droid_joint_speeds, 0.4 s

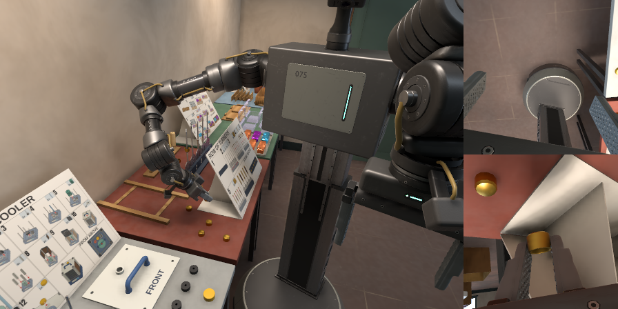R joints 62 55 -101 108 -73 14 167, 241 -326 99, -60 26 -75, -45 -89 5, 22. L joints 129 21 -128 84 -72 38 147, 581 251 465, 0 0 -100, 0 -100 0, 110. Torso joints 836. Camera 917 219 747, -74 -48 -47, -56 83 3

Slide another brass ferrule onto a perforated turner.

[0.11, 0.84, 0.13, 0.07, -0.05, 0.16, -0.22, 1.00, 0.00, -0.01, 0.00, 0.00, 0.00, 0.00, 0.01, 0.00, -0.001]
